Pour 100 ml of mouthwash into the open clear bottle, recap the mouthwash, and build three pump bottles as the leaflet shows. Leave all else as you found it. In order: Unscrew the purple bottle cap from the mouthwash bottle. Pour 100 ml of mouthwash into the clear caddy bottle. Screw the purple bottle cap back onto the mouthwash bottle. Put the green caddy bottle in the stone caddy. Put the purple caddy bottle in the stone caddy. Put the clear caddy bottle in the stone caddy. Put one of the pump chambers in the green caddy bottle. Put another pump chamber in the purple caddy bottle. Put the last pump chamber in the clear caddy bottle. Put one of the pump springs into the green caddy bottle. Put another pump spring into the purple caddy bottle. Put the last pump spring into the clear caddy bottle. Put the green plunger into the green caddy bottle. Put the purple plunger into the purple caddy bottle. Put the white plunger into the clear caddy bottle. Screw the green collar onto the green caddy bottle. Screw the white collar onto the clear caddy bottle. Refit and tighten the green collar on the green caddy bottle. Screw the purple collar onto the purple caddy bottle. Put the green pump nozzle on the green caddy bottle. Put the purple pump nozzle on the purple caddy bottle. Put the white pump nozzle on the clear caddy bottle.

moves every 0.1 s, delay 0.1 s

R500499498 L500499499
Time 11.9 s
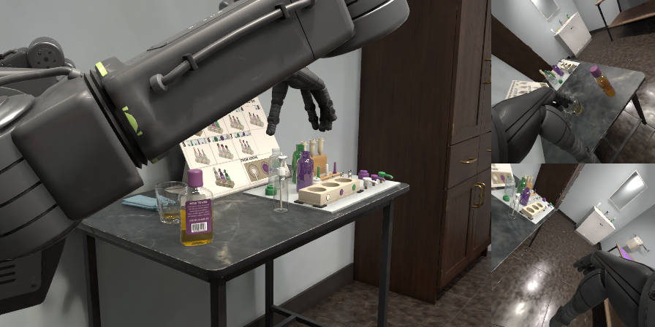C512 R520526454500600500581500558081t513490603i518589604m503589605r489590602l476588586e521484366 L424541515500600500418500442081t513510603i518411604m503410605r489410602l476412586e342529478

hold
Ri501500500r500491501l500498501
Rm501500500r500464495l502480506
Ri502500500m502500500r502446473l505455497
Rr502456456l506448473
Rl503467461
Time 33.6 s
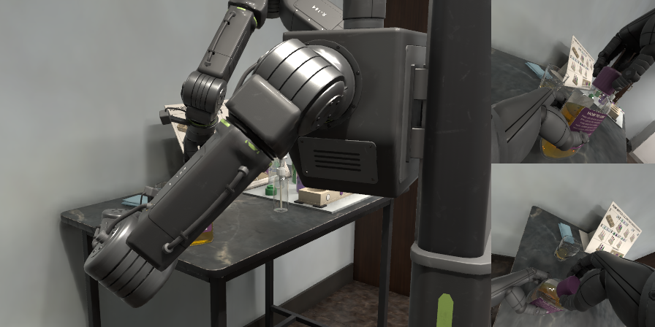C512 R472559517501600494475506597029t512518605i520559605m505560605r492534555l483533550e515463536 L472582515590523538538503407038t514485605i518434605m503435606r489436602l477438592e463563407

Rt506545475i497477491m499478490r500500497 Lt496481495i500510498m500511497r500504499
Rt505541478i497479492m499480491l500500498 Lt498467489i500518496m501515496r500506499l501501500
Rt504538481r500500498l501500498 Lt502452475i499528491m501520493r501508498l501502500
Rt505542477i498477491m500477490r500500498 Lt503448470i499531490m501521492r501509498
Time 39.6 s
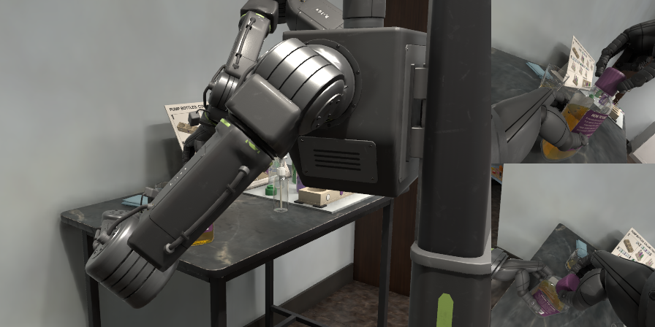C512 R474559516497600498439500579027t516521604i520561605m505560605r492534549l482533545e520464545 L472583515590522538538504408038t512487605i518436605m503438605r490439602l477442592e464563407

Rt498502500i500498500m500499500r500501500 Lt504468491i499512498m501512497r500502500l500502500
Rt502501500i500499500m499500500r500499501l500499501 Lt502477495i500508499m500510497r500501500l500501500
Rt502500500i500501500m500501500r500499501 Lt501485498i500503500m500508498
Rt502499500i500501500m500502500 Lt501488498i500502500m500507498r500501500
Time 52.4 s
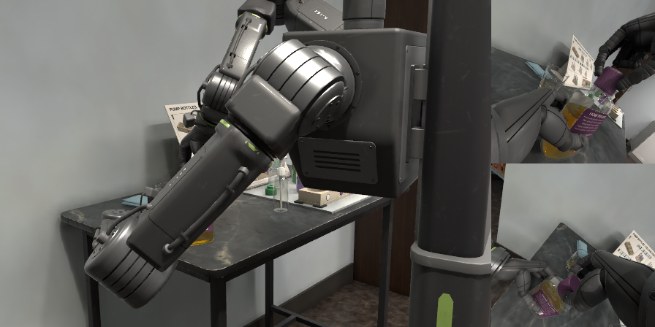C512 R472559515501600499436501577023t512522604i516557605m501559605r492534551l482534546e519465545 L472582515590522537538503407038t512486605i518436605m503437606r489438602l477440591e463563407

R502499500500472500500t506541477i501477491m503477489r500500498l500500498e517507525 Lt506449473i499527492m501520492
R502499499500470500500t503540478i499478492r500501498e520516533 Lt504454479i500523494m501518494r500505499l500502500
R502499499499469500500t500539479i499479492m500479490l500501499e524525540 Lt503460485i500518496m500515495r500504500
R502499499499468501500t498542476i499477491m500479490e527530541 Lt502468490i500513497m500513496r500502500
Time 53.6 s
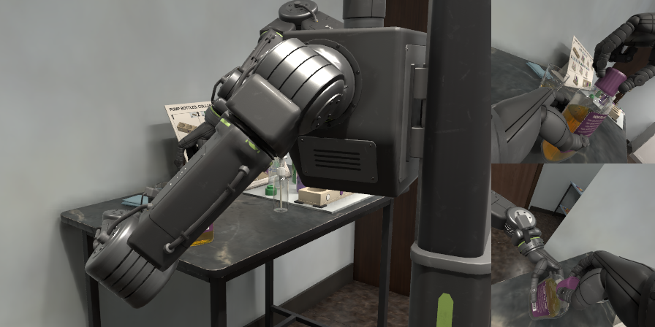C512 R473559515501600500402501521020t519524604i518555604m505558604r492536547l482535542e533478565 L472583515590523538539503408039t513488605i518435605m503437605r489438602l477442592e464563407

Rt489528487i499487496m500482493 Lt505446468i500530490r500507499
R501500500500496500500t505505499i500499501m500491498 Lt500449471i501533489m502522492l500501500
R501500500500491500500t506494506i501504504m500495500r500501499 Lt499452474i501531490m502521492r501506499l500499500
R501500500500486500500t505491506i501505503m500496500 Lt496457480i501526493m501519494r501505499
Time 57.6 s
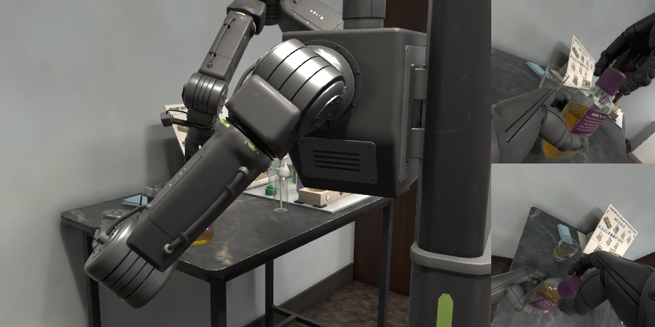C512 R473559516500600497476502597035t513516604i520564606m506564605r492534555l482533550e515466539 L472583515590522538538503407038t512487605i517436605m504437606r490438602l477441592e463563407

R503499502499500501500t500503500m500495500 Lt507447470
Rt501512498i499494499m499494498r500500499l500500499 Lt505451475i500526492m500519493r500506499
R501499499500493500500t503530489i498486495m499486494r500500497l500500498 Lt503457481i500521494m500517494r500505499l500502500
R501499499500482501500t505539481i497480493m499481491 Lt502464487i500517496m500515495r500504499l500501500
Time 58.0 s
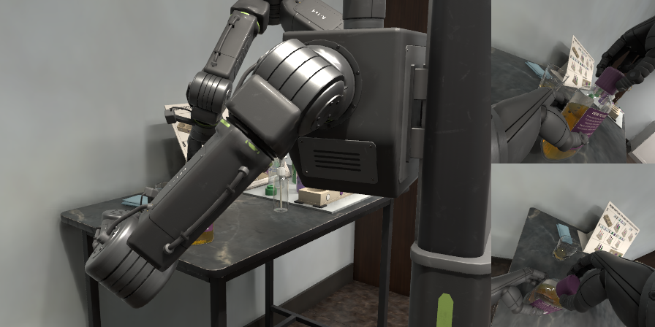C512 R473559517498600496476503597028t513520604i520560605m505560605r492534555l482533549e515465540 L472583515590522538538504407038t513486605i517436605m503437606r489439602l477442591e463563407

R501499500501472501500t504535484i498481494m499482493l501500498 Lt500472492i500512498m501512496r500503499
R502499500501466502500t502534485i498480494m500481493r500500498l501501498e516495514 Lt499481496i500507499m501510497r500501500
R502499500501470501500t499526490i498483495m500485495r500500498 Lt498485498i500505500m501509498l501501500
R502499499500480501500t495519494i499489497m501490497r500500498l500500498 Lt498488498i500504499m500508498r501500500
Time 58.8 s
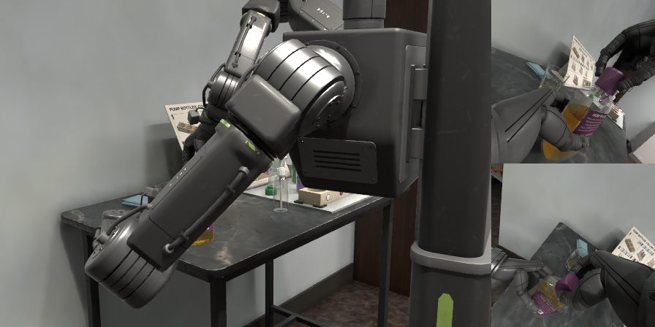C512 R474559517498600496439502579027t516520604i520561606m505558605r492534549l482534545e521464545 L472583515590522538538503408039t512488605i517436605m503437605r489438602l477442592e463563407

R501499500500498500500t496502499i500496499r500501502 Lm501521492
R501499500500487501500t497508499i500494499m500497500l500500502e508506514 Lt507446469
R501499500501472501500t499516496i499489498m500493498e518518534 Lt505450474i501525492m501519493r500506499l501502500
R501499499501455502500t502526491i498484496m500488496r500500499l500500499e534536557 Lt504456481i502521495m501517494r500504499
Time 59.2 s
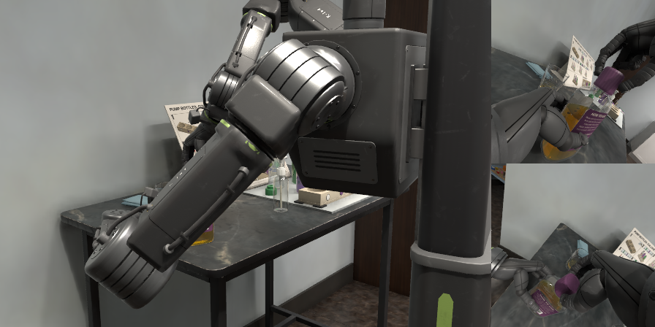C512 R473559517498600496433502574027t512520604i520561606m505559605r492535551l482534546e523465549 L472582515590522538538504408038t512487605i515436605m503437605r490439602l477442592e463563407

R502499500501442503500t501521493i498485496m500491496r499500498e549552568 Lt502463487i502516497m501514496r500503499l501501500
R502499501501434503500t498516495i499489497m500494498l500501498e558554564 Lt501471492i501511498m501512496
R502499501501431504500t493514496i500490498m500497499r500500498e559550552 Lt500480496i500506500m500509498r500501500
R502499501501432504500t489514496m501499500r500501498l500501498e549537535 Lt500484497i500503500m500508498l500501499
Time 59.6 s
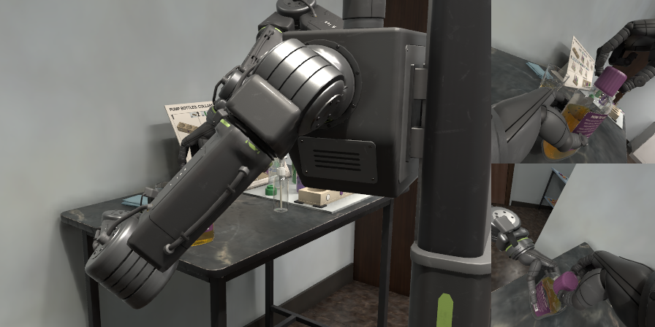C512 R474559517500600496402501522023t518522604i519561606m505554603r491535549l482535545e538480569 L472582515590522538539504408039t511489605i518437605m504438605r489438602l477442592e464563407

R502500500501436504500t494505499i501492499e531517517 Lt502486498i500500501m500506499r500500501
R500499500500441504500t503502500i500494499m500499500e517503507 Lt505477497i500501500m500506499r500501500
R499499500500447504500t504496502i500497500m500500501e508513506 Lt507464491i499511497m500508498l499501500
R498499500500451504500t503489503i500504501m500505502r500498506l501498505 Lt509449479i499521493m500513496r500505499l498502500
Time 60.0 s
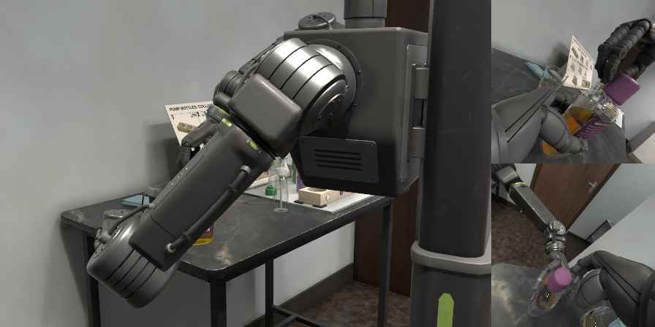C512 R474559517500600497412499453011t511531602i519555605m505553603r491536547l481535543e546485574 L473582515590523538538504408040t509491605i518438606m504439605r489438603l478440591e464564407

R499499499500448503500i501506501 Lt511441467i499526490m500517494r500507498l498504500
R501500499500440502500 Lm500517493
R502499497499433502500i501504500 Lt511444470i500523491
R503499496499429502500t500499500r500500502l500500501e461532490 Lt510448477i500519494m499514495r501505499
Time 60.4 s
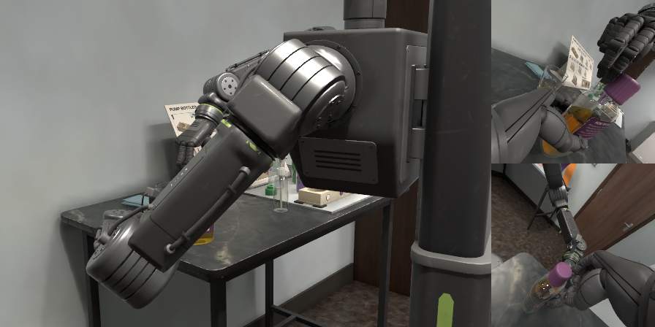C512 R473559518498600499452498412025t513521605i519558605m505558605r492534553l482533548e543498576 L473582515590523538538504407038t509490605i516441605m505439605r489438602l478440591e464564407

R503500495499427501500i502503501l500500501e454520483 Lt510455483i500514496m499511496r501503499l498503500
R503500495500426501500l500500501e447505475 Lt508462489i500510498m499509498r500502500
R503500496500438501500r500500501l500500501e453493474 Lt507471493i500506498m499507498r500501500l497502500
R503500497500460500500i503507502l500500501e467490480 Lt505479496i500502499m499505498r499500500
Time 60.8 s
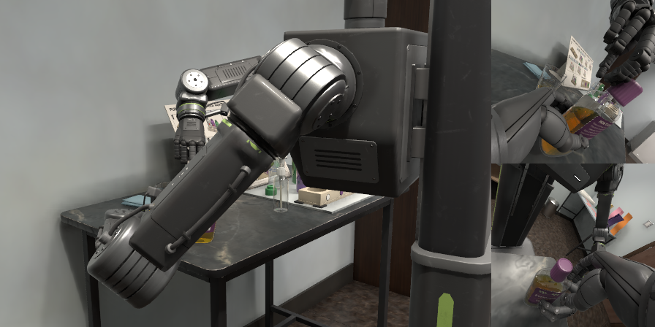C512 R473559518497600496528497404024t513520605i519555605m505559605r492534555l482533549e529501570 L473582516590523538538505407039t513490605i518439605m504439606r490438602l478439591e464564407

R503500498501480499500i504508502 Lt503482497i499501499m499505498
Ri504509501 Lt501485498i500501500m500505499l498502500
Ri503509501 Lt500478496i500505499m500506498l498503500
Ri502509501 Lt502463489i500512497m500510497r500502500l499504500
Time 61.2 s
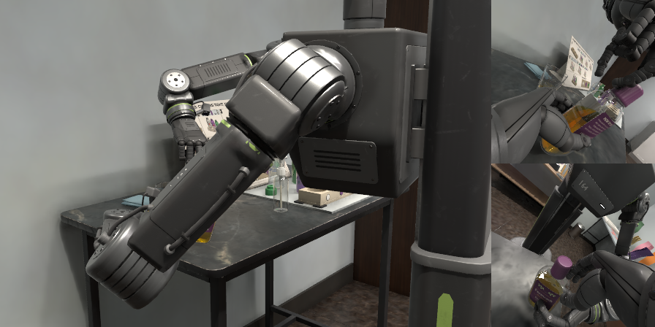C512 R473558517497600495551497414025t513520605i521557605m505559605r492534555l482533550e525499567 L473582515590523538538504407040t515491605i518438605m503438606r489437602l478438591e464564407

Rt500498500i501510501m500502500 Lt504447476i499521493m500515495r501505499l499505500
Rt500493500i502517500m500507500 Lt506441467i499526491m500518494r501507499l499506500
Rt500490500i502521499m500510500e498496498 Lm501518493
Ri501522499 Lt506443469i498524492m501517494
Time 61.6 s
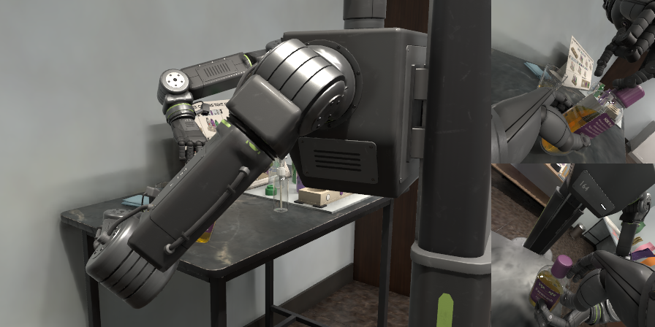C512 R473559517497600496551498414034t513516605i521563606m506563605r492534555l482533550e525499567 L472582515590523538538504407038t515489605i519439605m503439605r490438602l478439592e464564407

Ri499510499 Lt502449475i498522493m501516494r500505499
Ri498495501 Lt499456482i499518495m500514495l500503500
R501499499500501500500i498490501 Lt496464488i501515496m501512496r500503499
R501499499500506500500 Lt494472493i500510498m501510497r501502500
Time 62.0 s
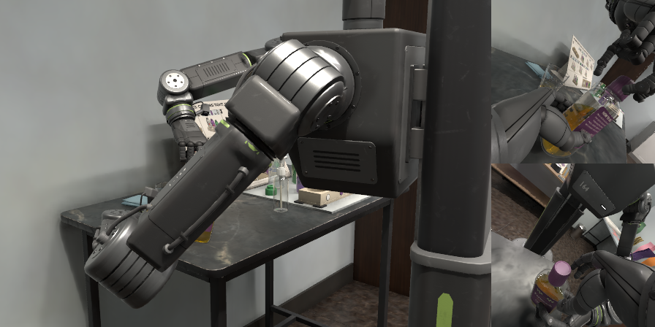C512 R474559517498600496552498414050t513510605i521575605m506569605r492534555l482533550e525498567 L472582515590522538538503407037t517488605i517437605m503438606r489438602l477440592e463563407

R501499499500514499500 Lt492481496i500505499m501507498r501501500l501502500
R501499500500530499500e521496512 Lt492485498i500503500m501506499r501500500l501501500
R501499500499546498500i500499500 Lt493487498i501501500m501505499
R501500500499558498500e540490519 Lt494479496i500506499m501507498
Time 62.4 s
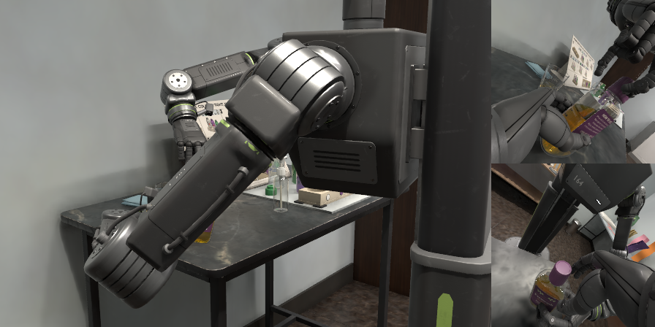C512 R473559517498600497534498406047t513510605i520569606m506569605r492534555l482533550e530497570 L472582515590522537538503407040t515489605i517437605m503438606r490437602l477439592e463563407

R502500500498563498500e541483516 Lt497464489i500514497m500511496r500503499
R502499499498565498500 Lt502449476i499524492m500517494r500506499l501503500
R501498499497563499500e531469504 Lt504443469i499528490m501519493r500507498
R501497499497553500500e523470500 Lt504444468m501520492l502504499
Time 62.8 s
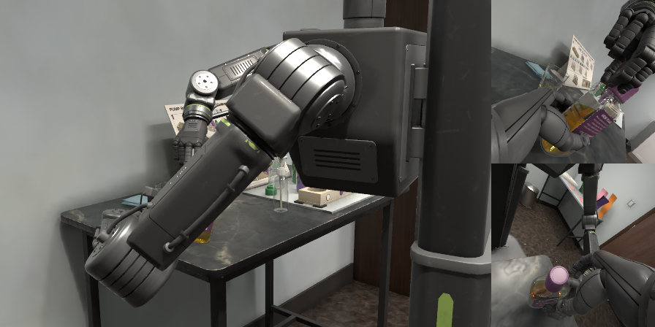C512 R474559517499600498466498406047t513510605i520569606m505569605r492534555l482533550e542490574 L472582515590522537538503407038t514487605i517438605m503438606r490437602l477438592e463563407

R501497498497540500500 Lt503446470
R501498498498530500500 Lt502450475i501524492m501518493r501506499
R501499497499525499500 Lt499456482i502520495m502516495r501504499l502502500
R501499498499524499500e486450471 Lt497463487i501515497m501513496r500503500l501501500
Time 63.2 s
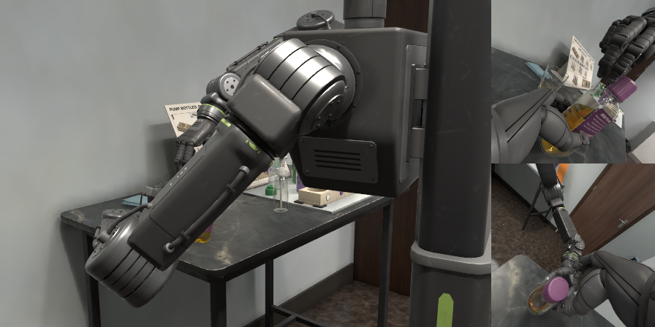C512 R473559517498600496428496431047t511509605i520569606m505569605r492534555l482533550e544479571 L472582515590522537538503407037t514488605i517438605m503438606r490437602l478439591e463563407

R503500498499526498500t502501500e493473484 Lt495471492i500510498m501511497r500502500l501501500
R503500499499531498500t502502500 Lt494480496i500505500m500508498r500501500l501500500
R501500500499536499500 Lt496484497i500503500m500507498
R499498502500543500500t503501500e502534516 Lt498485498i500502500m500506499r500501500l500501500
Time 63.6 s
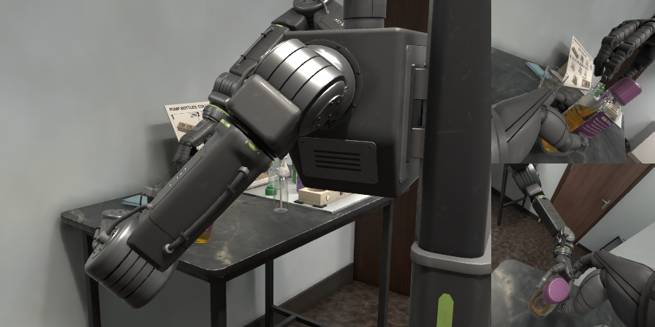C512 R474559516500600496411498455046t511510605i520569606m505569605r492534555l482533550e544476569 L472582515590522537537504407039t511489605i518438605m504438606r490436602l478437592e463563407

R498498502500552500500 Lt501479497i500503499m500507498
R498498500500559500500e473516496 Lt503467492i500509498m500510497r500503499
R498498499499564500500 Lt507450480i499518495m500514495r500505499l500504500
R499498498499566499500t504499500e450494473 Lt511441467i499524491m500518493r500507498
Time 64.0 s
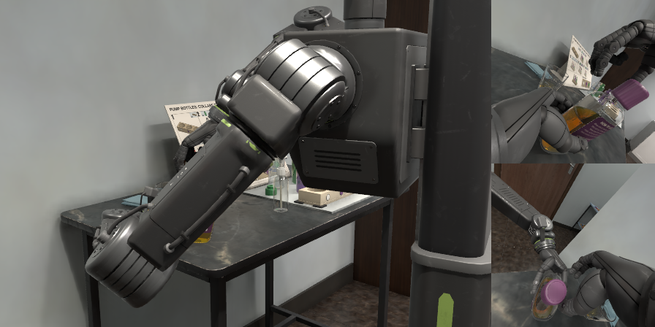C512 R474559517500600496400500510045t511512604i520569606m505569605r492534555l482533550e538482570 L472582515590522537537504407039t508491605i518440605m504438606r490436602l478436592e463563407

R500498498499566498500t505498500e444473454 Ll499505500
R501498498500558498500t506497500e450460446 Lt513443469i498521492
R501498499502540499500t506496500 Lt514445473i497516495m500516494r500507499
Lt515451480i498511498m500513496r500505499l500504500
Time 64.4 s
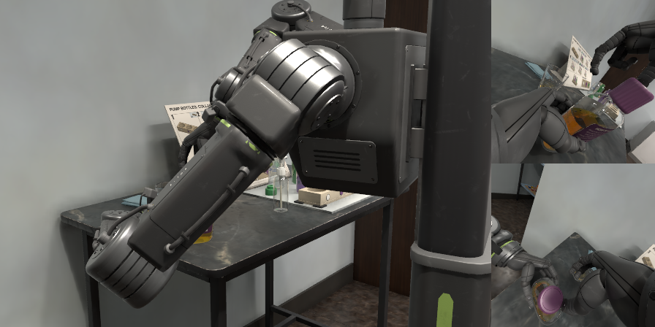C512 R474559517499600494429503570042t510514604i520569606m505569605r492534555l482533550e524474556 L472582515590522537537504407037t505490604i519442604m504439605r490435602l477435592e464564407

Rt507494501 Lt516458486i499507499m500511497r500504499l500502500
Rt507492501 Lt516466491i499504499m500509497r499504499
Rt507491501 Lt515475496i499501500m499508498r499503499l499501500
Rt505496501i500498500m500498500 Lt512482498i499498500m499506498r499502499
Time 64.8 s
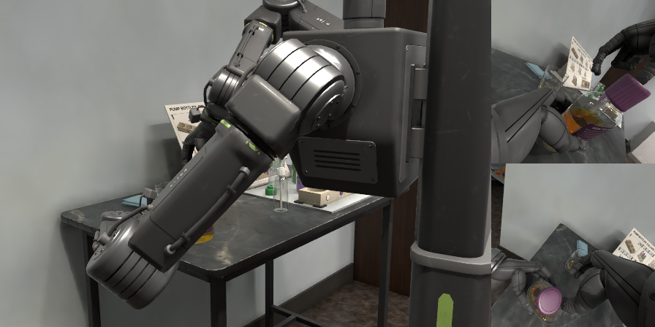C512 R474558517498600496438502578041t512515604i520569606m505569605r492534555l482533550e522472554 L472583515590522537537505407039t507490604i518440605m504437606r489434602l478434592e464564407

Rt501502501i500493500m500492500e497497495 Lt510485499i500497501m499505499r500501500
R501500498t498504500i500495500m500495500 Lt503483497i500506499m500508497r501501500l500501500
R501499499500501500500t497505500i500495500m500495500e498494494 Lt499473493i500516497m501512496r501503500l500502500
Rt498505500i500495500m500495500 Lt501457482i500526493m501518494r501505499l500503500
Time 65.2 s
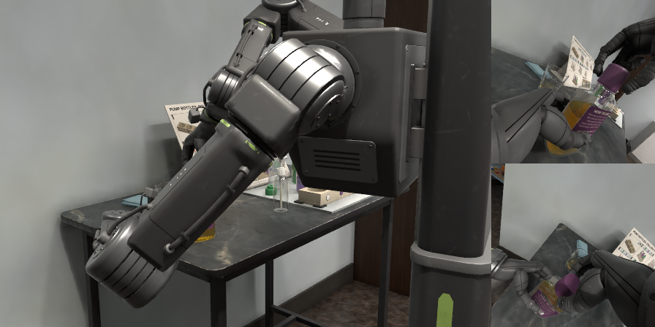C512 R474559517498600496438502578036t514515605i520563606m505563605r492534555l482533550e521471553 L472583515590522537538504407039t517487605i517435605m503436606r489436602l477436592e463563407

Lt504446469i500532488m501522492r500507499l500504500
R501500500500499500500t500504499i500497499m500498499 Lr500507499l500504500
R501500500500489500500t502516496i499492498m500493497r500500498l500500499 Lt504447469i501532488l500503500
R501499499501476501500t503526491i498486496m499488495l501500498 Lt503448471i505530490m503520492r501506499l500503500
